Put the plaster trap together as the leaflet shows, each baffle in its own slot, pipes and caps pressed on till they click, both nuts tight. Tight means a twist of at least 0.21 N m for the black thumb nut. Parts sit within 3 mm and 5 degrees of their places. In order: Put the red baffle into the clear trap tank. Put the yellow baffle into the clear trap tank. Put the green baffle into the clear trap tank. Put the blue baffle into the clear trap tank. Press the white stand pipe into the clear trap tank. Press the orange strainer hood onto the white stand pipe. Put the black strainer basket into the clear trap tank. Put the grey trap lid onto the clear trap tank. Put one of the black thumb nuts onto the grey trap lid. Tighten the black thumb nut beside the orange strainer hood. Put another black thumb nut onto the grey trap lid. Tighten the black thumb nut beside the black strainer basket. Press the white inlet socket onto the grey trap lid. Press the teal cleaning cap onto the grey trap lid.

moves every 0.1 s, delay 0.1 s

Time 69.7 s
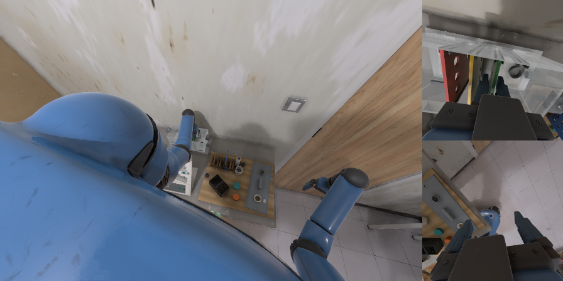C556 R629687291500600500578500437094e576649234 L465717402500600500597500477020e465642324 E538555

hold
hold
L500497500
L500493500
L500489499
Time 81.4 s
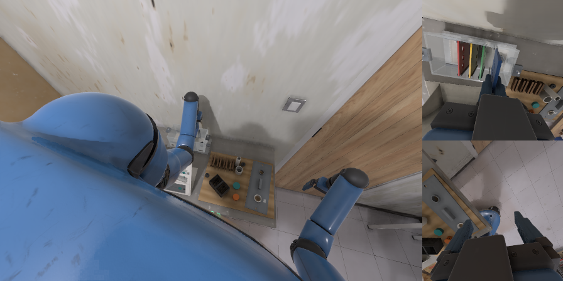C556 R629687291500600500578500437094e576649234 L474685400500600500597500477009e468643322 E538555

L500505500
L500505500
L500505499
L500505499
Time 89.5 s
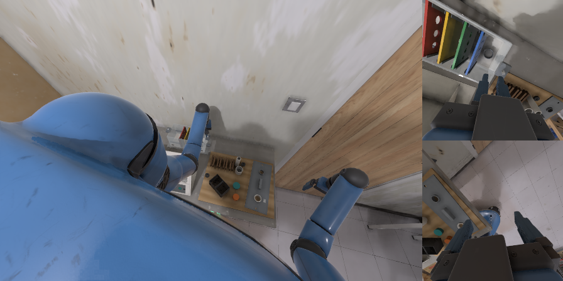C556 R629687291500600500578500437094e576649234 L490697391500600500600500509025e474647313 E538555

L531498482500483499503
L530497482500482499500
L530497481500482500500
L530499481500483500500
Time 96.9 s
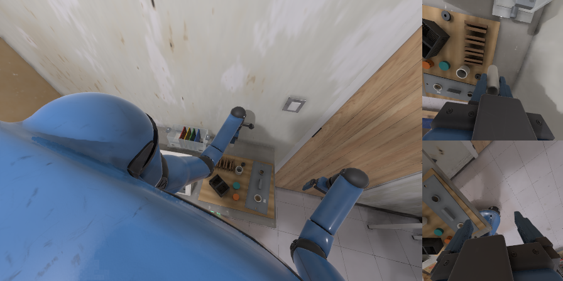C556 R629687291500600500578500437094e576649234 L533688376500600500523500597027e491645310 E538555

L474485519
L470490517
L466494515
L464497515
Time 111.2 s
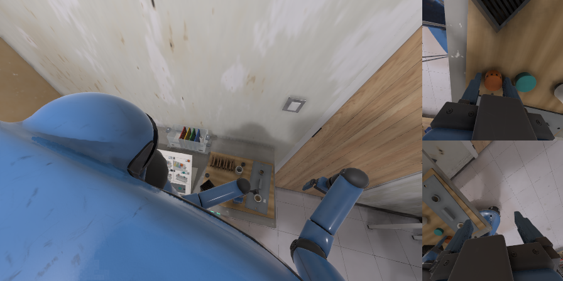C556 R629687291500600500578500437094e576649234 L538733298501600500523500597049e464658272 E538555

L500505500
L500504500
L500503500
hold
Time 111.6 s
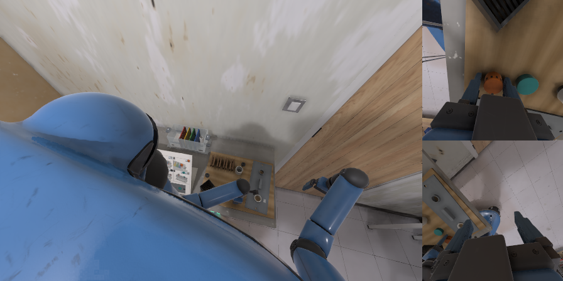C556 R629687291500600500578500437094e576649234 L538735298501600500523500597049e465658272 E538555

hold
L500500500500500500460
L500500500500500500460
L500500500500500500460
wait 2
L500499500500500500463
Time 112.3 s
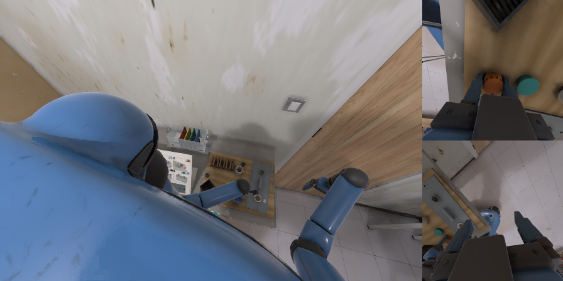C556 R629687291500600500578500437094e576649234 L538735298501600500523500597037e465658272 E538555

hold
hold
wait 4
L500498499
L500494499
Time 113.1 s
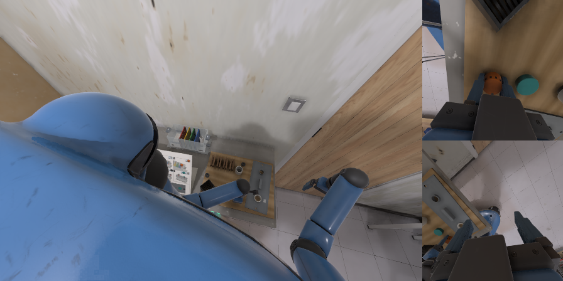C556 R629687291500600500578500437094e576649234 L538735298501600500523500597036e465658272 E538555

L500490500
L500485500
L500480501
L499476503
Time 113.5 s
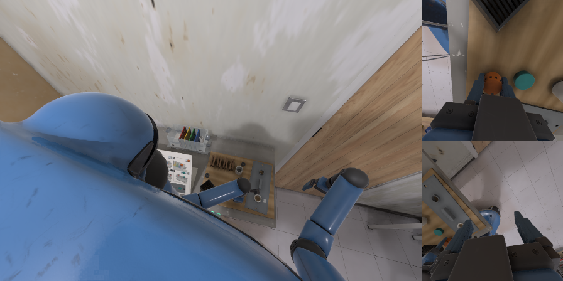C556 R629687291500600500578500437094e576649234 L538728298501600500523500597036e463658271 E538555

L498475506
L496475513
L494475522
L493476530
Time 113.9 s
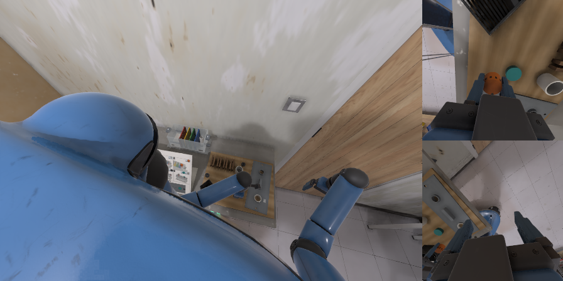C556 R629687291500600500578500437094e576649234 L536717304501600500523500597036e463658271 E538555

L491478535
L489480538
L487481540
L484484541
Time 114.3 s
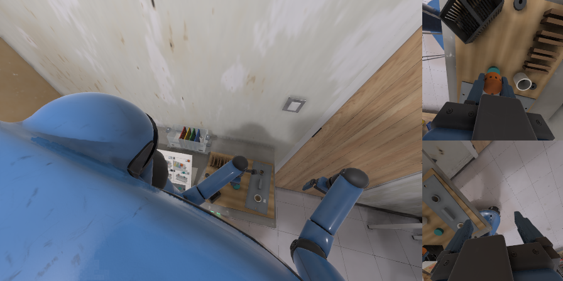C556 R629687291500600500578500437094e576649234 L532708321501600500523500597036e468658274 E538555

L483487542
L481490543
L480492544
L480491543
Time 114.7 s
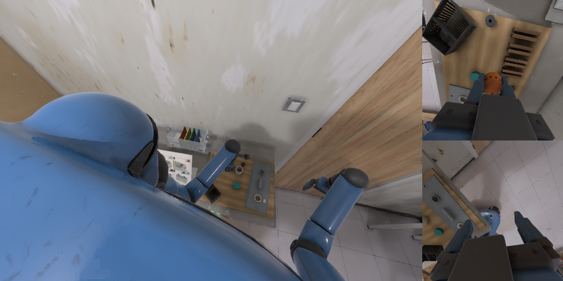C556 R629687291500600500578500437094e576649234 L524703338501600500523500597036e471658279 E538555

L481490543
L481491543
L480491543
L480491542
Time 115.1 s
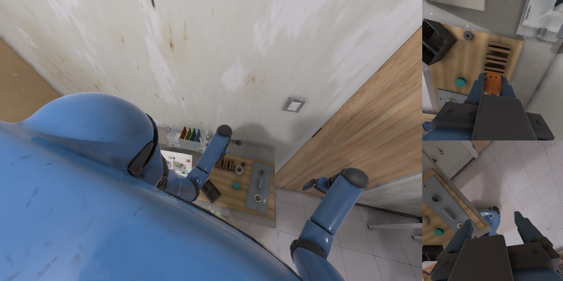C556 R629687291500600500578500437094e576649234 L516699357501600500523500597036e475656289 E538555

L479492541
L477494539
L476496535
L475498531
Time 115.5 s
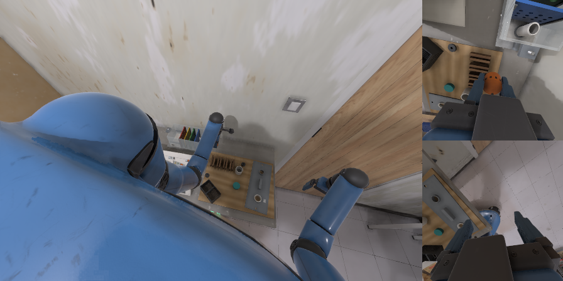C556 R629687291500600500578500437094e576649234 L505696377501600500523500597036e477651304 E538555

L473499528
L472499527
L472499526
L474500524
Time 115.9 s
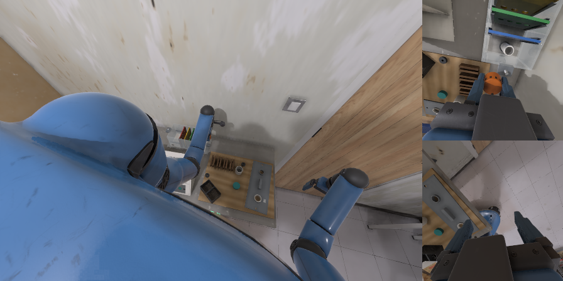C556 R629687291500600500578500437094e576649234 L494696388501600500523500597036e475649310 E538555

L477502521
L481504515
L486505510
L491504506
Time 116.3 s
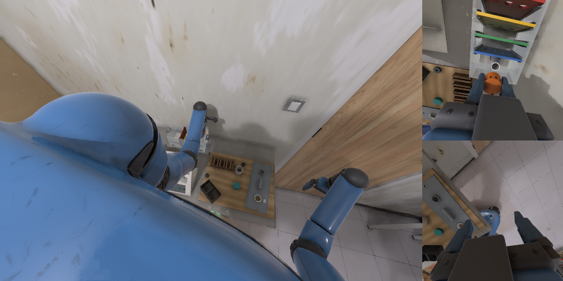C556 R629687291500600500578500437094e576649234 L484698397501600500523500597036e472645318 E538555

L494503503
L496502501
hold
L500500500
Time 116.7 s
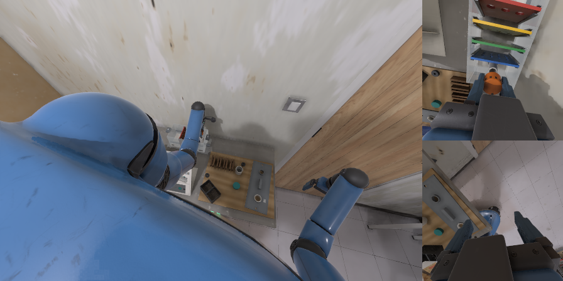C556 R629687291500600500578500437094e576649234 L482699398501600500523500597036e471645319 E538555

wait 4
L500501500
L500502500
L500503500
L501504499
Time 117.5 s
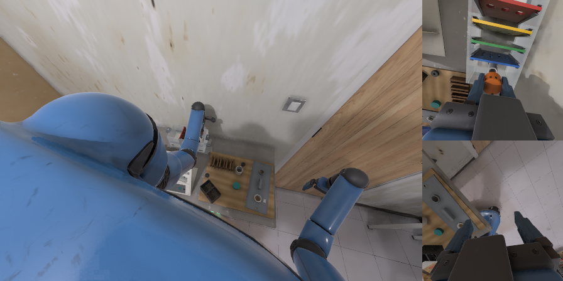C556 R629687291500600500578500437094e576649234 L482700398501600500523500597036e471645319 E538555

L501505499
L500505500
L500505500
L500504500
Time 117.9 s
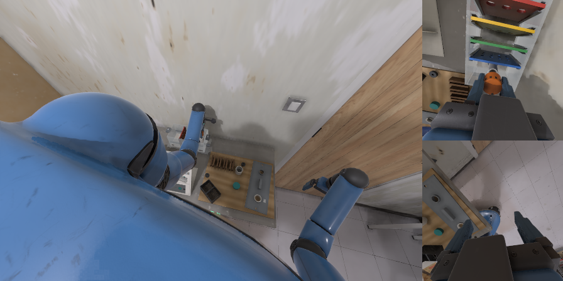C556 R629687291500600500578500437094e576649234 L483702398501600500523500597036e471645319 E538555

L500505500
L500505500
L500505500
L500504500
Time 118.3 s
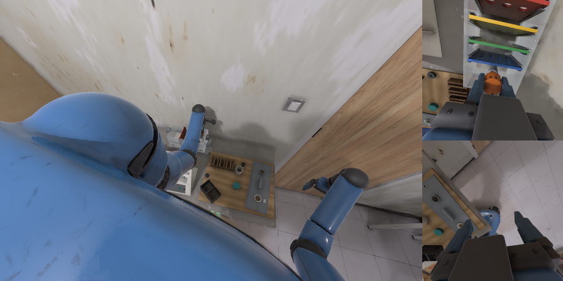C556 R629687291500600500578500437094e576649234 L483705398501600500523500597036e471645319 E538555

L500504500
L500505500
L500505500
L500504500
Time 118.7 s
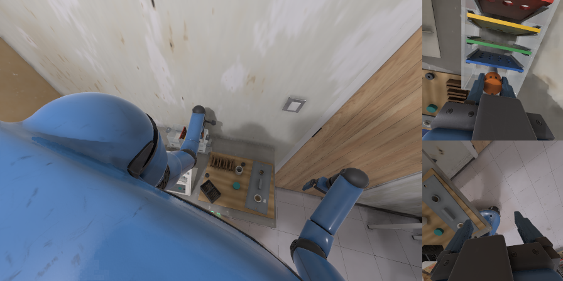C556 R629687291500600500578500437094e576649234 L483707398501600500523500597036e471644319 E538555

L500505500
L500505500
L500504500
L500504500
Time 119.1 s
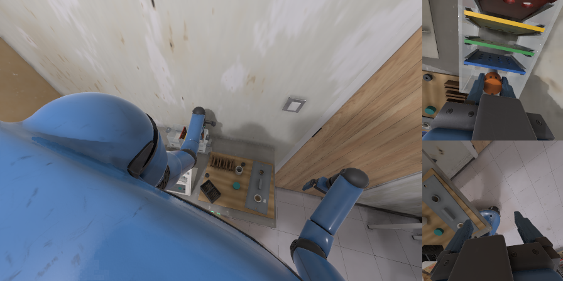C556 R629687291500600500578500437094e576649234 L483709398501600500523500597036e471644319 E538555

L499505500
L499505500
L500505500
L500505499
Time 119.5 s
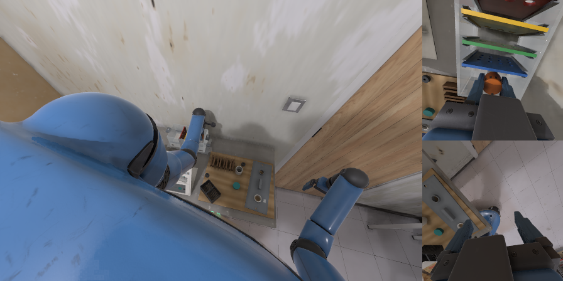C556 R629687291500600500578500437094e576649234 L483711398501600500523500597036e472644320 E538555

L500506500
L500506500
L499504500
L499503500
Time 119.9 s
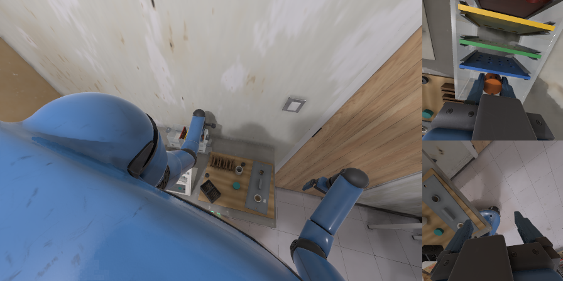C556 R629687291500600500578500437094e576649234 L483714398501600500523500597036e472644320 E538555

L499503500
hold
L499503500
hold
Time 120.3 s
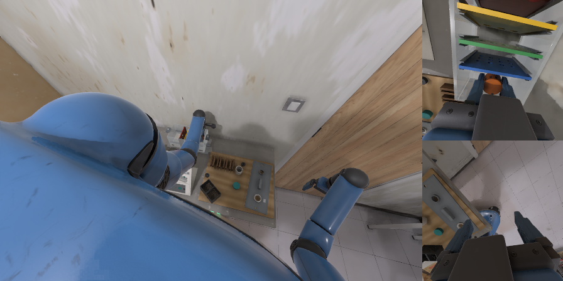C556 R629687291500600500578500437094e576649235 L483714398501600500523500597036e471644320 E538555

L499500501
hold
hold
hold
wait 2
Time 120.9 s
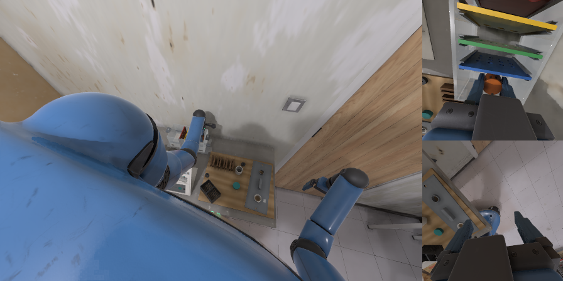C556 R629687291500600500578500437094e576649234 L483714398501600500523500597036e471644320 E538555

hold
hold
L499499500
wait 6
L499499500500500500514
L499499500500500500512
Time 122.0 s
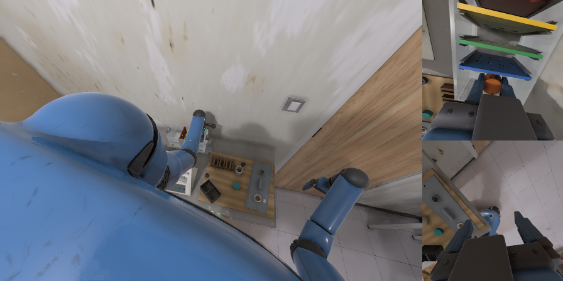C556 R629687291500600500578500437094e576649234 L483714398501600500523500597036e471644320 E538555

hold
L499499500
hold
hold
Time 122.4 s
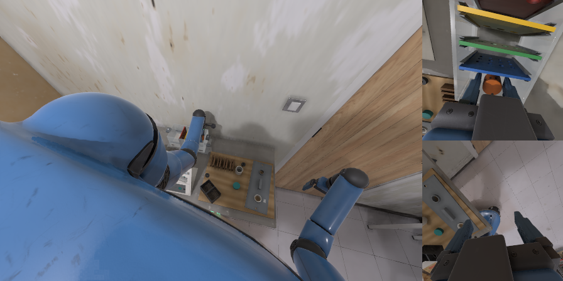C556 R629687291500600500578500437094e576649234 L483714398501600500523500597048e472644320 E538555

hold
L500499500
L500496500
L500493500
L500488499
L501482499
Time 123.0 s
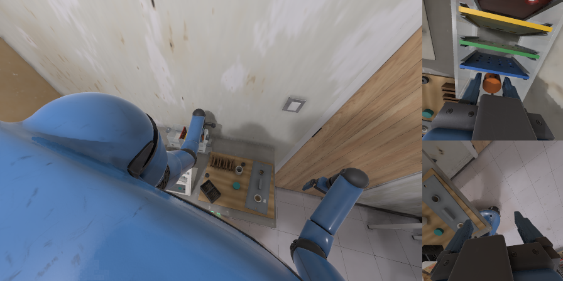C556 R629687291500600500578500437094e576649234 L483712398501600500523500597048e471644319 E538555

L501479499500501500500
L500478498
L502479495500503500500
L505483491500506500500
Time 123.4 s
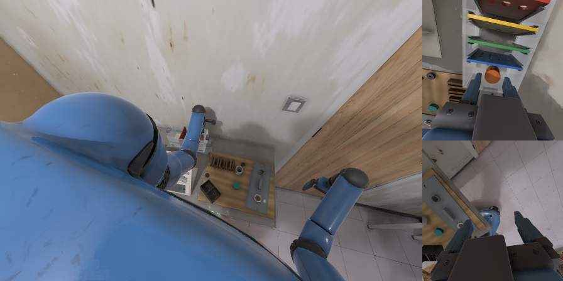C556 R629687291500600500578500437094e576649234 L483703398501600501524499597048e471645318 E538555

L508488485499509500503
L511493479499512501500
L514497475500515501497
L516499474500517500500
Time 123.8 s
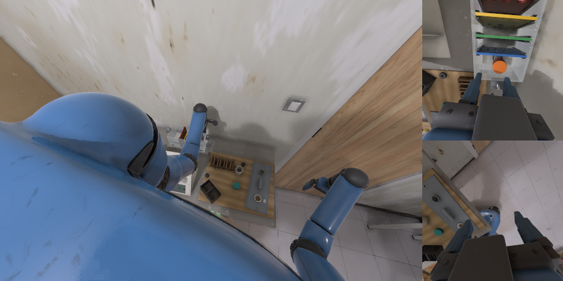C556 R629687291500600500578500437094e576649234 L487698390500600500540500592049e473649310 E538555

L516499473500517500493
L516499473500517500500
L515499472499517500492
L515499473499517500500
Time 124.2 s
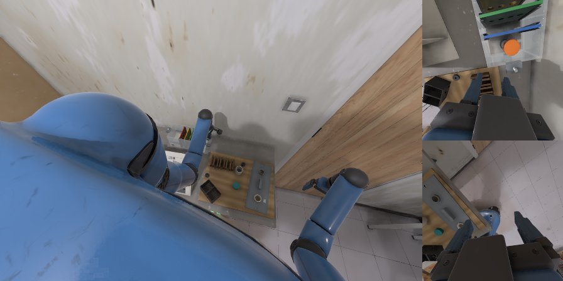C556 R629687291500600500578500437094e576649234 L493697379500600501560500580044e473652303 E538555

L516499473500517500500
L515500473500517500500
L513501473499517500500
L511501473499517500500
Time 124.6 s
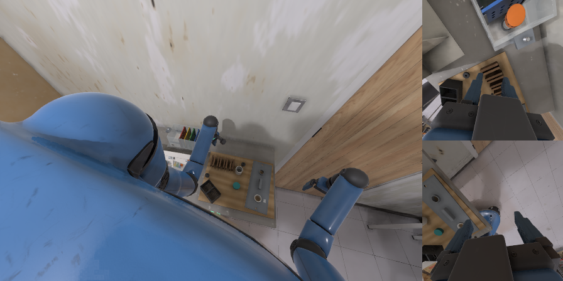C556 R629687291500600500578500437094e576649234 L500697367500600501579500561043e473655294 E538555

L508502474500517500497
L504503475500517499507
L503503475499517499500
L502504474499517500500
